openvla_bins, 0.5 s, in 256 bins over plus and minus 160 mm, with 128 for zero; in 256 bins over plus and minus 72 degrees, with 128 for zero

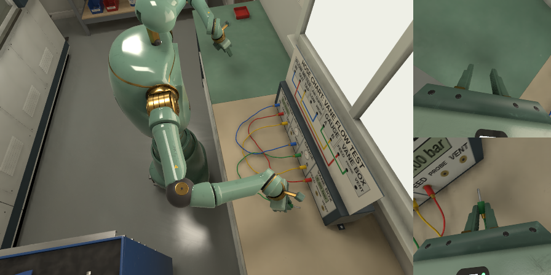R 317 262 897, 54 55 64, -24 83 -50, 14. L 119 -482 1299, 42 28 86, 54 68 -49, 38. Base. Camera 1813, -8 -54 -84

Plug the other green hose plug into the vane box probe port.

162 110 143 125 111 101 0 128 128 128 128 128 128 89 128 128 128
